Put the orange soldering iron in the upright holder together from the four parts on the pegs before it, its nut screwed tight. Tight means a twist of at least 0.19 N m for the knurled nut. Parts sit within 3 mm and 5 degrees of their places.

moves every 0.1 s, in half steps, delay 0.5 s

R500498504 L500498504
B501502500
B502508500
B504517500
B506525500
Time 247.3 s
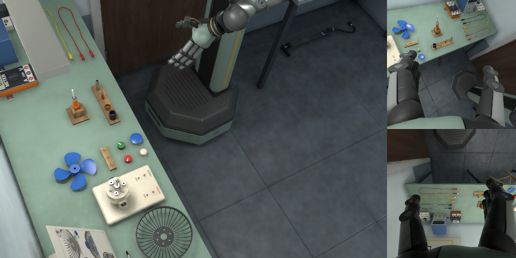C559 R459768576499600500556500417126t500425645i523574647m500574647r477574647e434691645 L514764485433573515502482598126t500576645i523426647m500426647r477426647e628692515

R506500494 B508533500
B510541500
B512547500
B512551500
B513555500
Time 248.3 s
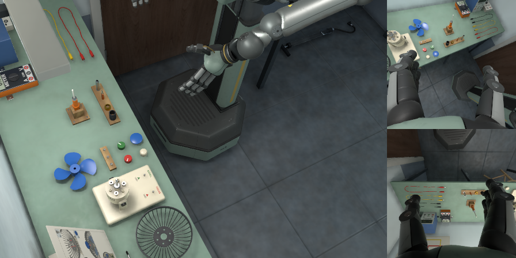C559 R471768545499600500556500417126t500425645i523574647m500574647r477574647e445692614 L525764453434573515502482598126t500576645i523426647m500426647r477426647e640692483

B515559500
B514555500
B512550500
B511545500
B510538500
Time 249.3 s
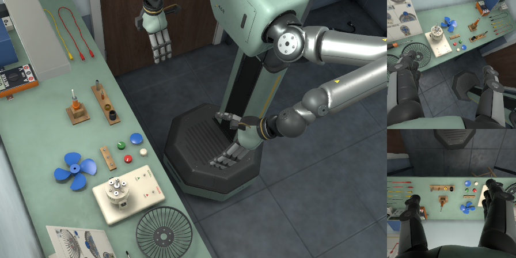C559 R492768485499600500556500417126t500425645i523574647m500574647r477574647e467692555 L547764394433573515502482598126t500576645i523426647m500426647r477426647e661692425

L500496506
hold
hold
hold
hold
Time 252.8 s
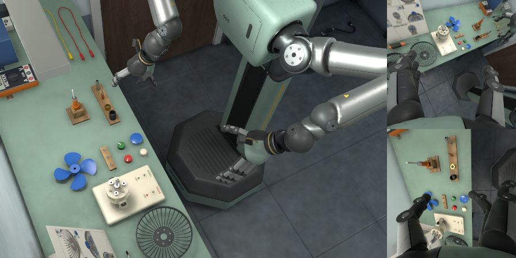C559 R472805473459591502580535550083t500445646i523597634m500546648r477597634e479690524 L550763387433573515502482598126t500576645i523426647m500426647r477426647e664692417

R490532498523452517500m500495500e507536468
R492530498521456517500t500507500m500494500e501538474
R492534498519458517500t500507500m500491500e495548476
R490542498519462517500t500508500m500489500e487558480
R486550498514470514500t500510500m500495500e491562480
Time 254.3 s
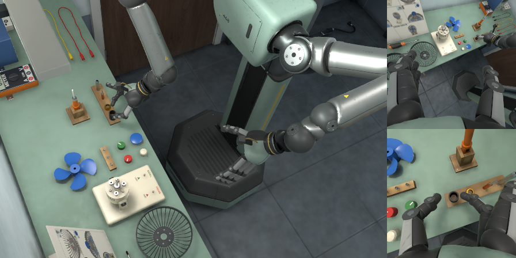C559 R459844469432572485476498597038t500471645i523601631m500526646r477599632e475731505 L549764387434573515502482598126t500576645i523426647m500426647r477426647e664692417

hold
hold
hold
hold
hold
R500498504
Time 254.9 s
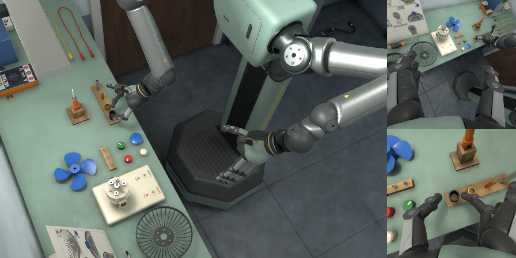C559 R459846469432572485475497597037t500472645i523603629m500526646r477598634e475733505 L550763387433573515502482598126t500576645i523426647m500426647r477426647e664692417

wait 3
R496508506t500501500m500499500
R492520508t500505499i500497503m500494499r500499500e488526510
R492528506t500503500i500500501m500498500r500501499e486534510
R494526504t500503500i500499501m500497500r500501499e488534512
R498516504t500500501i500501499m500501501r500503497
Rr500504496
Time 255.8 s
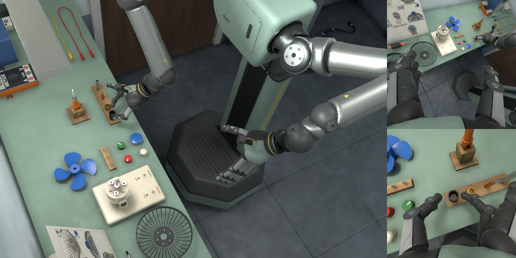C559 R459846469432572485475498597037t500472645i523603629m500526646r477602630e475733505 L550763387433573515502482598126t500576645i523426647m500426647r477426647e664692417

hold
Rt500502500m500498500r500503497
Rt500506500m500495500
Rm500495500
Rt500506500m500495500
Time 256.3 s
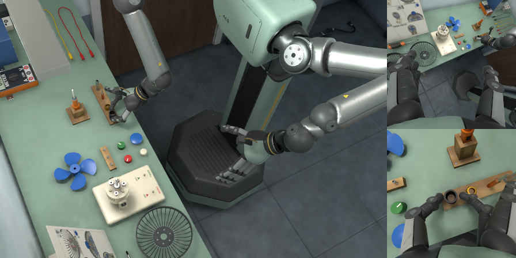C559 R457852470432572485476497597031t500475645i523601631m500524646r477600632e472740508 L549764387434573515502482598126t500576645i523426647m500426647r477426647e664692417

Rt500506500m500495500
Rt500502499m500497499
Rt500505498i500500499m500492497r500502498
Rt500508497i500496503m500487495r500499501
Rt500508497i500493505m500487495r500495504
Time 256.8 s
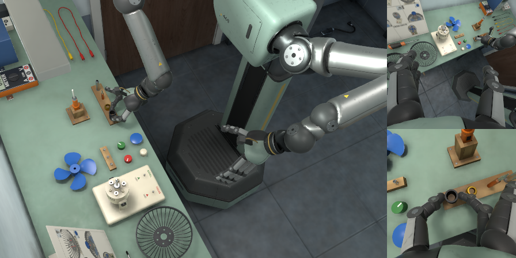C559 R458852470432572485476497597024t500479645i523601631m500520647r477599633e472740508 L550763387433573515502482598126t500576645i523426647m500426647r477426647e664692417

Rt500509497i500494505r500494504
Ri500497503m500487496r500494504
Ri500499501r500494504
Ri500499501r500493504
R500496502i500497502r500493504
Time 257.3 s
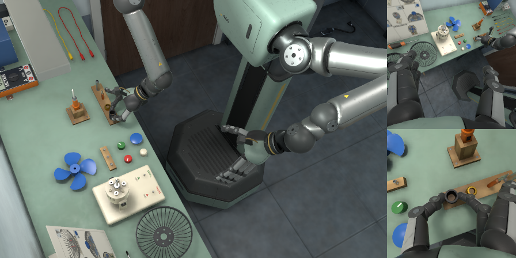C559 R457852470432572485476497597020t500480645i523594636m500518646r477597635e472740508 L550763387433573515502482598126t500576645i523426647m500426647r477426647e664692417

R500488502i500498501r500494503
R502478502r500494503
R502470502
R500464502r500495502
R492450504500498500500
R484434504500496500500
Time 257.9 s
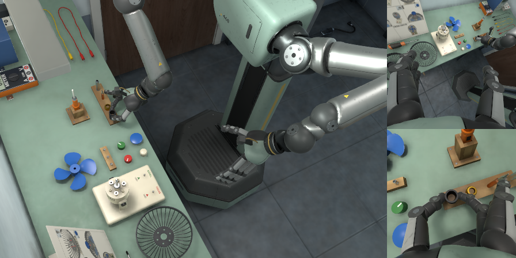C559 R457852470432572485476497597020t500481645i523589640m500518647r477586641e472740508 L550763387433573515502482598126t500576645i523426647m500426647r477426647e664692417

R472418505500494500500
R462408505500492500500
R458404503500492500500
R456406505500490500500
R452410505500490500500e480446587
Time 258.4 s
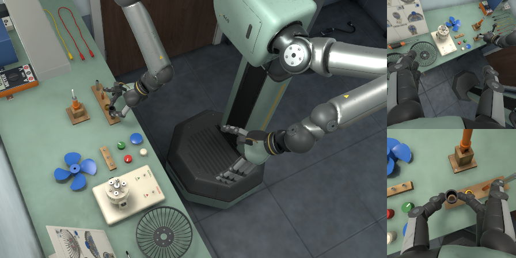C559 R456841470432572484474497597020t500481645i523584643m500518647r477578645e470729512 L550764386433573515502482598126t500576645i523426647m500426647r477426647e664692417

R442414506498490500500e475466601
R430434506498488500500e471496605
R416454506498488500500e471518601
R424486508500490500500
R440506506500492502500e483534546
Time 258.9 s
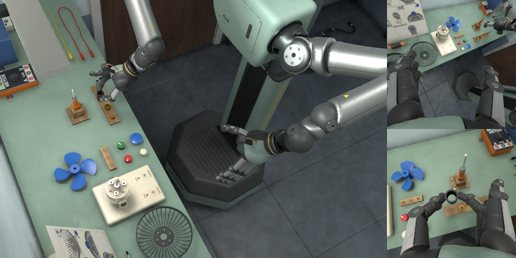C559 R447819471434572480468497595020t500481645i523584643m500518647r477578645e466712527 L550763387433573515502482598126t500576645i523426647m500426647r477426647e664692417

R466516503e487536524
R488520502e490532512
R500514502
R502508504
R502504502
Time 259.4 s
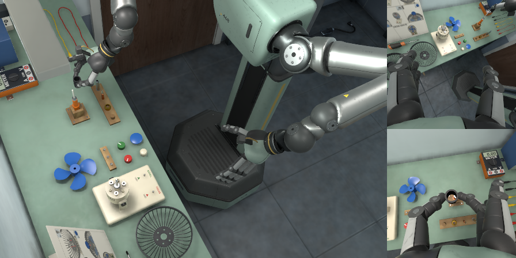C559 R426804473436572473458497591020t500481645i523584643m500518647r477578645e458713555 L549763387433573515502482598126t500576645i523426647m500426647r477426647e664692417

hold
hold
hold
R502508506
R504518508
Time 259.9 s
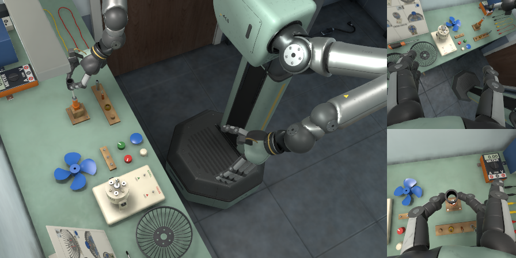C559 R423808473436572472457497590020t500481645i523584643m500518647r477578645e457717556 L550763387433573515502482598126t500576645i523426647m500426647r477426647e664692417

R504524506500500498500
R502526504
R502526504
R502528504
R500532502
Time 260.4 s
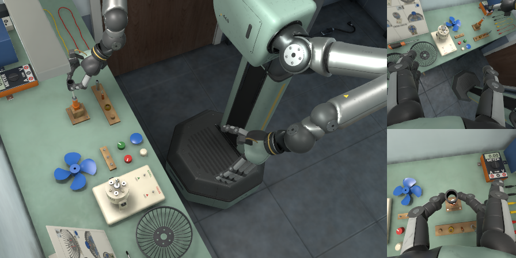C559 R423810473436572472457497590020t500481645i523584643m500518647r477578645e457718556 L550763387433573515502482598126t500576645i523426647m500426647r477426647e664692417

R502538502e494534496
R502532502e494536502
R500522504e496528506
R500512504e498516502
Re500504500
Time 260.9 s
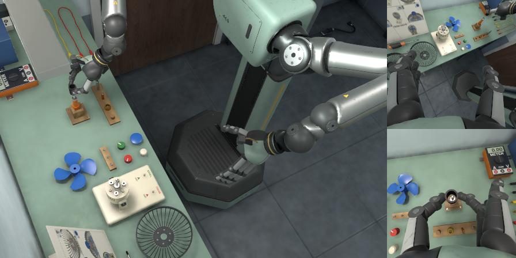C559 R424817473437572472457497590020t500481645i523584643m500518647r477578645e456722555 L549763387433573515502482598126t500576645i523426647m500426647r477426647e664692417

hold
hold
hold
R502502502
R502506502
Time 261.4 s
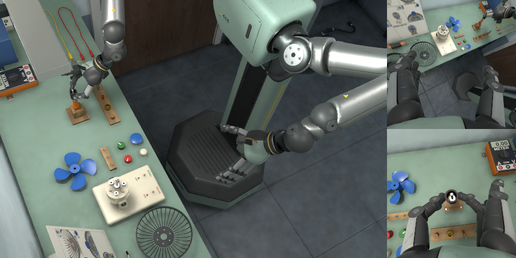C559 R424824473437572472457497590020t500481645i523584643m500518647r477578645e455729555 L549764387433573515502482598126t500576645i523426647m500426647r477426647e664692417

R500510502
R500510502
R500508504
R500508504
R500508502
R502508502
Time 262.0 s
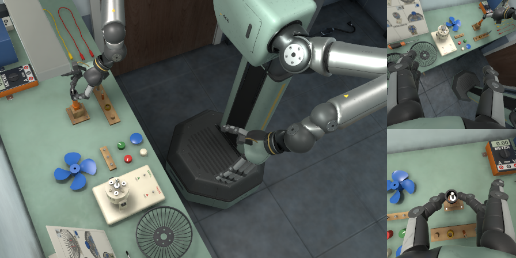C559 R424825473437572472457497590020t500481645i523584643m500518647r477578645e455730555 L549763387433573515502482598126t500576645i523426647m500426647r477426647e664692417

R502510504
R502510502
R500508502
R500508502
R502508502
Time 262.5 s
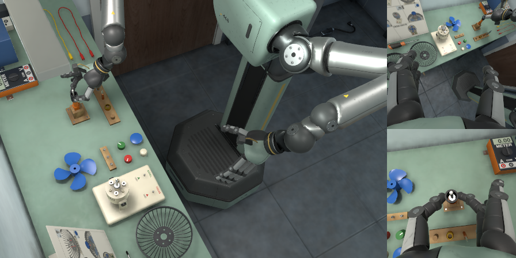C559 R424828473437572472457497590020t500481645i523584643m500518647r477578645e455731554 L550763387433573515502482598126t500576645i523426647m500426647r477426647e664692417

R502508502
R500508502
R502510502
R502510502
R502508502
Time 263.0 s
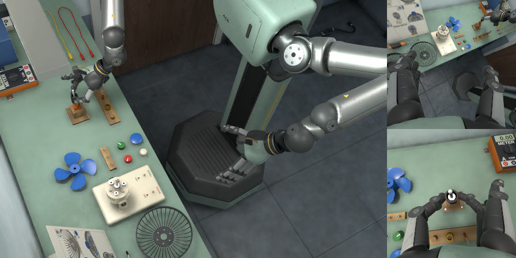C559 R424831473437572472457497590020t500481645i523584643m500518647r477578645e455733553 L549763387433573515502482598126t500576645i523426647m500426647r477426647e664692417

R502508502
R502508502
R502508502
R502510502
R502508502
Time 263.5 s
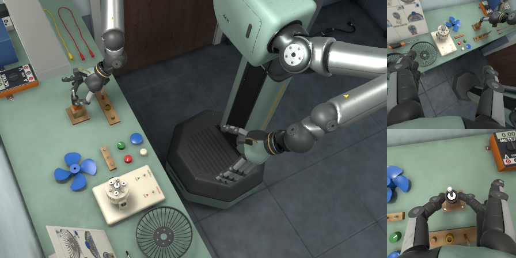C559 R424834473437572472457497590020t500481645i523584643m500519647r477578645e455735553 L549763387433573515502482598126t500576645i523426647m500426647r477426647e664692417

R500506502e498514504
R500506502e496522510
R502498502e500500498
hold
hold
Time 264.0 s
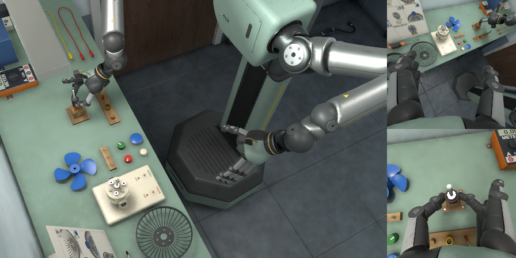C559 R424837473437572472457497590020t500481645i523584643m500519647r477578645e455736552 L549763387433573515502482598126t500576645i523426647m500426647r477426647e664692417

hold
hold
hold
Rt500506498m500488496
Rt500503499i500502499m500495498
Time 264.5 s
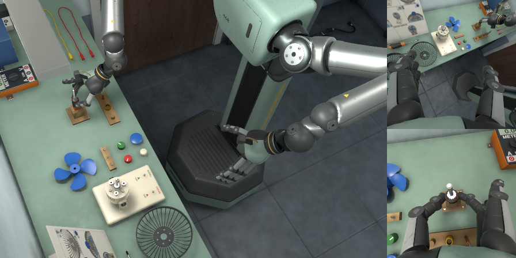C559 R424837473437572472457497590020t500481645i523584643m500519647r477578645e455737553 L549763387433573515502482598126t500576645i523426647m500426647r477426647e664692417

Rt500499500i500501500m500501500
hold
Rt500499500
Rt500499500i500499500m500501500
Rt500497500i500503498m500502500r500505498
Rt500494500i500507496m500505500r500509495
Ri500512492r500516491
Ri500511492r500516490
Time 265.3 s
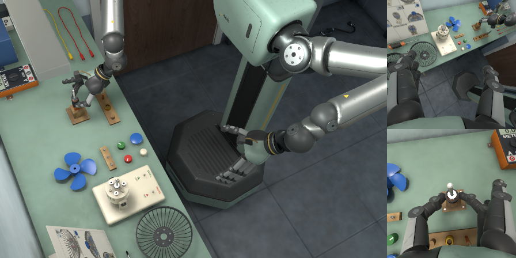C559 R424837473437572472457497590024t500480645i523584643m500521647r477578645e455737553 L550763387433573515502482598126t500576645i523426647m500426647r477426647e664692417

Ri500511492m500500499r500514490
Ri500508494r500509493
R500498504r500506495
R510494508i500503497
R524490515t500501500
R545490531500502500500t500502500i500501499m500498500
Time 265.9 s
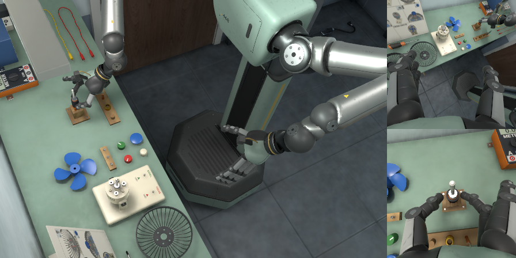C559 R424837473437572472457497590034t500474645i523595635m500526647r477594636e455737553 L550763387433573515502482598126t500576645i523426647m500426647r477426647e664692417

R563494548502506500500t500506498i500497503m500493498r500497503
R570504562504510500500t500502500i500501500m500499501r500501499
R566518570504514502500t500504500m500497501r500501499
R554532562504512502500m500498501
R537540545504508500500t500503500i500500499m500495499r500500501
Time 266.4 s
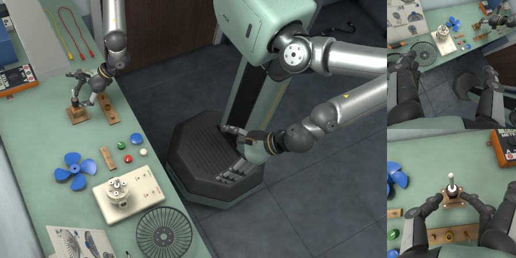C559 R427836475437572472457497590033t500474645i523602629m500525646r477602630e454737554 L549763387433573515502482598126t500576645i523426647m500426647r477426647e664692417

R521538527502506500500t500500501i500501499m500499500r500501500e501526482
R508530512t500501500m500498500
R502518504t500504498i500501499m500494498r500498501
R500510502t500501500i500503497m500499500r500500499
R500504502r500501499
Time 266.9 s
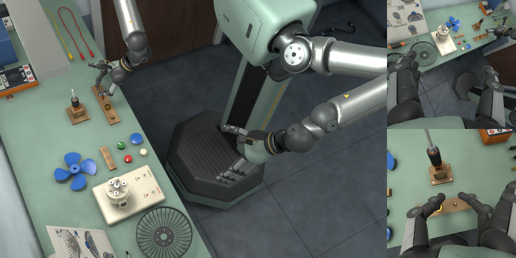C559 R445842491434573480466494594023t500479645i523601630m500519646r477603629e455744553 L550763387433573515502482598126t500576645i523426647m500426647r477426647e664692417

R502502502m500503501
Rr500501500
hold
hold
R500510502t500501500i500503497
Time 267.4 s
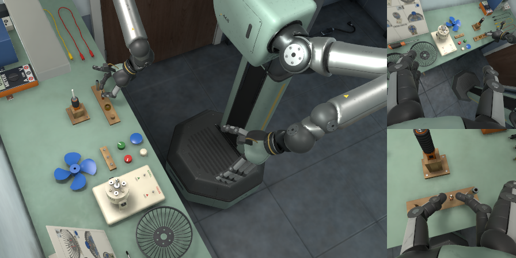C559 R445847493434573481467494594018t500481645i523600632m500517646r477602629e455747552 L550763387433573515502482598126t500576645i523426647m500426647r477426647e664692417

R498522502t500504499i500502498m500495499r500498501
R498526502500500498500t500502500i500503497m500499500r500499500
R500524504i500503497m500499500e502516508
R502516504t500504499i500502498m500495499r500499501e502516508
Rt500501500i500504497m500500501r500501499e500506504
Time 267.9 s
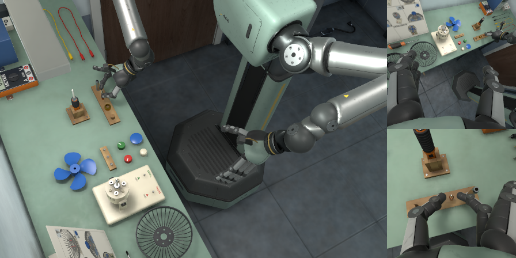C559 R446847493434573481467494594020t500480645i523600632m500518646r477603629e455747551 L550763387433573515502482598126t500576645i523426647m500426647r477426647e664692417

Ri500503498r500501500
Rt500500501i500504496m500500501
Rt500504500i500502498m500496500
Rm500495500
Rt500505500m500495500
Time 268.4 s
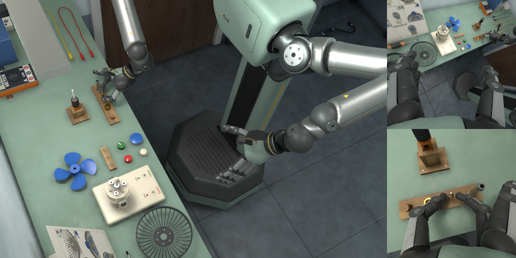C559 R445853493434573482467494594013t500484644i523599633m500514646r477601630e455751552 L549763387433573515502482598126t500576645i523426647m500426647r477426647e664692417

Rt500505500m500495500
Rt500502499i500502498m500496498
Rt500504497i500499500m500491495r500498502
Rt500507496i500496503m500487493r500494505
Ri500494505m500488495r500492506
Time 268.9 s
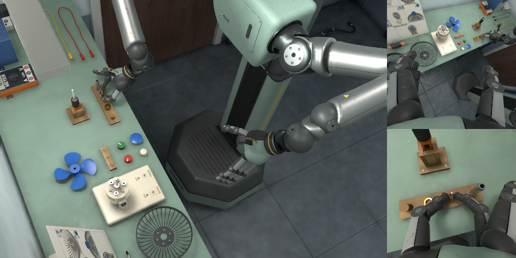C559 R445853493434573482467494594008t500486645i523600631m500512647r477602629e455750552 L550763387433573515502482598126t500576645i523426647m500426647r477426647e664692417

Ri500495504r500493506
Ri500497502r500494505
Ri500497502r500493504
hold
R500496502i500497502r500497502
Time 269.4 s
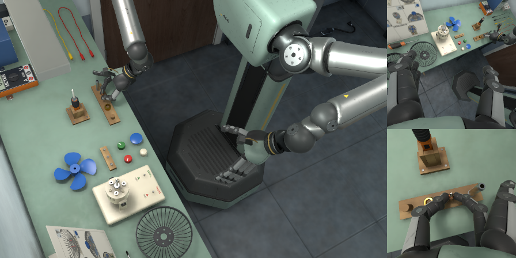C559 R445853493434573482467494594005t500487644i523594637m500510646r477597634e455750552 L549763387433573515502482598126t500576645i523426647m500426647r477426647e664692417

R500486502
R500476502
R502470502
R502462502
R496444498
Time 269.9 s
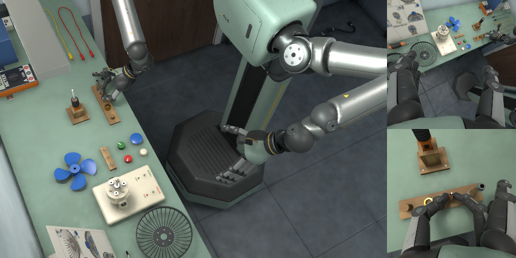C559 R445853493434573482467494594005t500487644i523590639m500510646r477586642e455750552 L550763387433573515502482598126t500576645i523426647m500426647r477426647e664692417

R492426492500498500500
R486412486502496502500
R481402483502496502500e502426500
R481398481500496500500e504414504
R479396477500494500500e510406506
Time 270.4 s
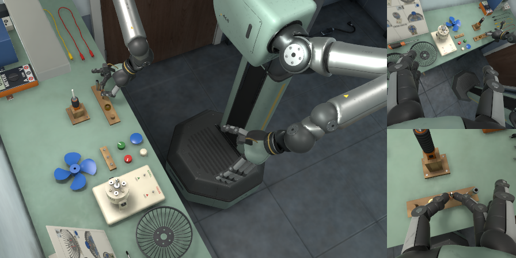C559 R445843492435573481467494594005t500487644i523587641m500510646r477586642e455746554 L549763387433573515502482598126t500576645i523426647m500426647r477426647e664692417

R473402471500494500500e514412508
R467414465500494500500e512436512
R461452459500494500500e504478506
R459488459500494500500e500502494
R473514475500496500500e496520494
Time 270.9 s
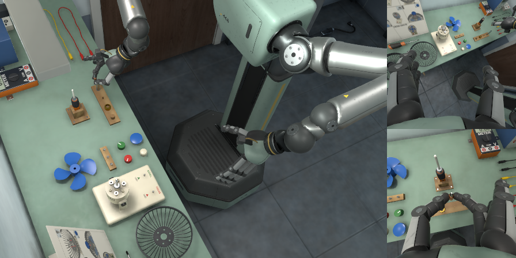C559 R441820488435573479463494593005t500487644i523587641m500510646r477587642e455730556 L549763387433573515502482598126t500576645i523426647m500426647r477426647e664692417

R490520492e494526500
R500516502e496518500
R502506504e498510500
R502502502
R502502502
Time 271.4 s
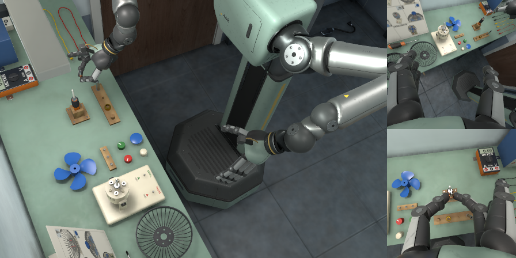C559 R431806477436573476458493591005t500487644i523587641m500510646r477587642e457717557 L550764387433573515502482598126t500576645i523426647m500426647r477426647e664692417

hold
hold
hold
hold
R492500500
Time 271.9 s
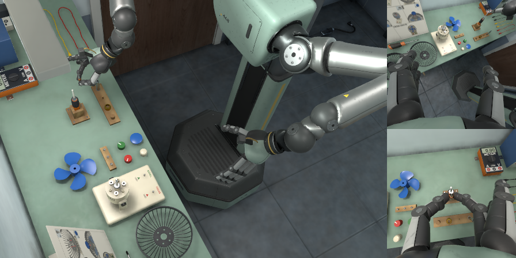C559 R431809476436573475458494590005t500487644i523587641m500510646r477587642e456721556 L550763387433573515502482598126t500576645i523426647m500426647r477426647e664692417

R482500497
R474500491502498502500
R470500487
R476506491
R486508496
R494508500
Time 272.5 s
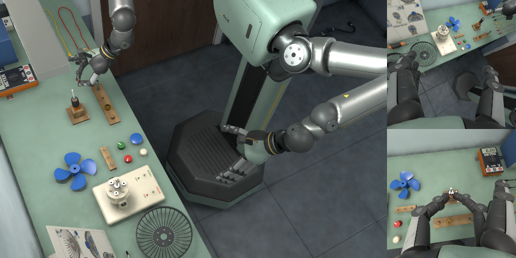C559 R429810476436573476458493590005t500487644i523587641m500510646r477587641e456722556 L550763387433573515502482598126t500576645i523426647m500426647r477426647e664692417

R500504502
R502502504
hold
R500500502
hold
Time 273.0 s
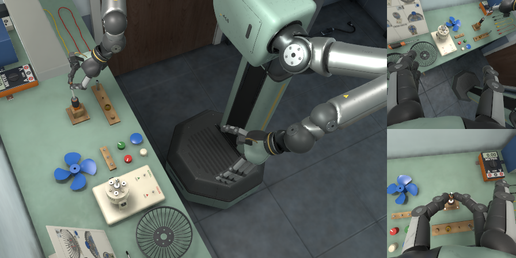C559 R423812473436573476457492590005t500487644i523587641m500510646r477587641e456724555 L549763387433573515502482598126t500576645i523426647m500426647r477426647e664692417

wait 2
R500500504
R500502504
R500504502
R500504502
R500506502
R500508504
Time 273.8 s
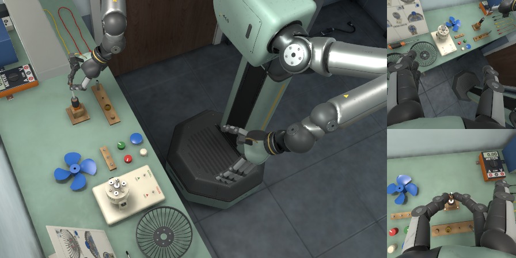C559 R423812473436573476457492590005t500487644i523587641m500510646r477587641e456724555 L549763387433573515502482598126t500576645i523426647m500426647r477426647e664692417

R502510504
R502510502
R502508502
R502508504
R500510504
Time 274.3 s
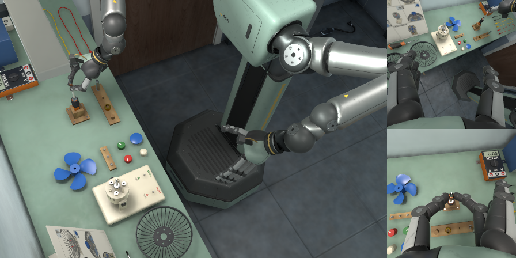C559 R423814473436573476457492590005t500487644i523587641m500510646r477587641e455725555 L549763387433573515502482598126t500576645i523426647m500426647r477426647e664692417

R500510502
R500508502
R502508502
R502510502
R500510502
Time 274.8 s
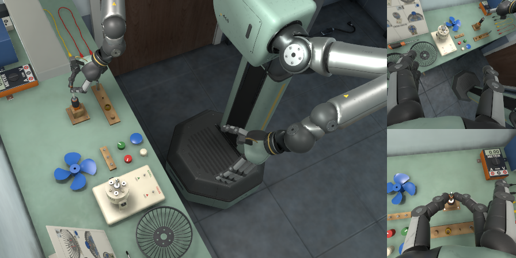C559 R423817473436573476457492590005t500487644i523587641m500510646r477587641e455727555 L549763387433573515502482598126t500576645i523426647m500426647r477426647e664692417

R500508504
R500506504
R500506502
R502506502
R502504502
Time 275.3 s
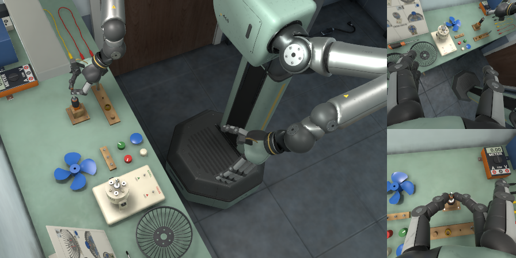C559 R423820473436573476457492590005t500487644i523587641m500510646r477587641e455729554 L550763387433573515502482598126t500576645i523426647m500426647r477426647e664692417

R500498502
hold
hold
hold
hold
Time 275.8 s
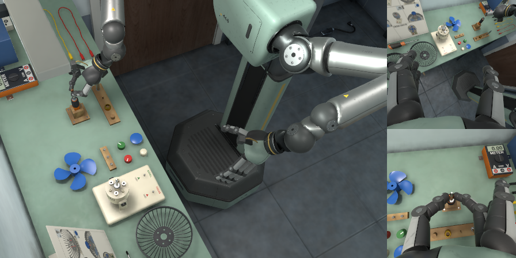C559 R423822473436573476457492590005t500488644i523587641m500510646r477587641e455730554 L550763387433573515502482598126t500576645i523426647m500426647r477426647e664692417

hold
Rt500505499m500492497r500501499
Rt500501499m500498499
Rt500499500m500501500r500501500
hold
Rt500499500
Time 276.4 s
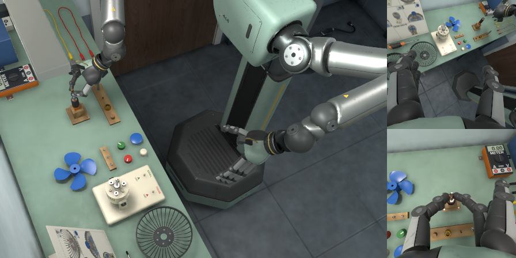C559 R423822473436573476457492590005t500488644i523587641m500510646r477587641e455730554 L550763387433573515502482598126t500576645i523426647m500426647r477426647e664692417

Rt500499500m500501500
R502498504t500496500m500503500r500499501
Rm500504500r500501500
Ri500504498r500504498
Ri500508494r500508495
R502498504t500498500m500502500r500508494
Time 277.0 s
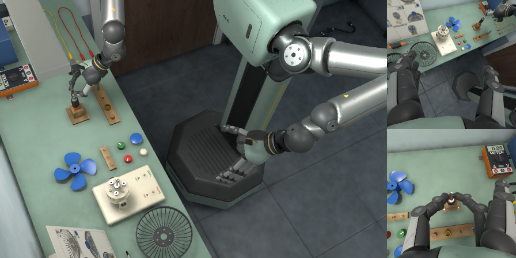C559 R423822473436573476457492590008t500486644i523587641m500512647r477587641e455730554 L550763387433573515502482598126t500576645i523426647m500426647r477426647e664692417

R514494508t500498501i500505496m500503500r500506495
R529492517500502500500t500497501i500512491r500504497
R543496539500504500500t500497500m500503500r500511491
R550508559500506500500t500497500
R544526577498508498500i500504496r500507494
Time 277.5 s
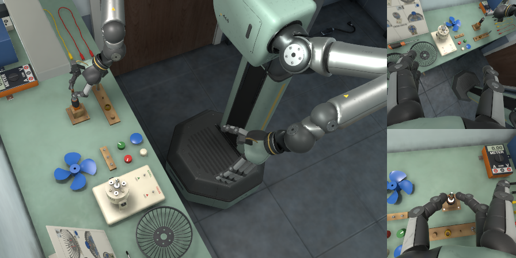C559 R423822474436573476457492590016t500482644i523591639m500516647r477592638e455730554 L550763387433573515502482598126t500576645i523426647m500426647r477426647e664692417

R532540585498508498500i500503497
R525546587498510498500
R522548581498510498500
R518548560498506500500
R513548540500504500500i500504496e501546534
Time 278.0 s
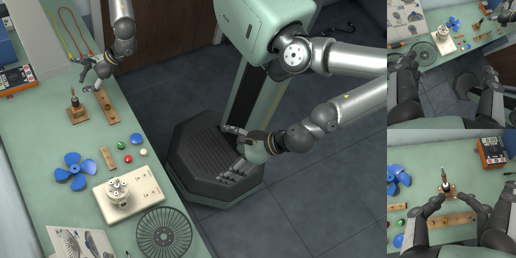C559 R434823485435573478461493592023t500479645i523600631m500520647r477602630e455731559 L550763386433573515502482598126t500576645i523426647m500426647r477426647e664692417

R507536518500502500500
R502524506
R500516502
R500508502
R502502502
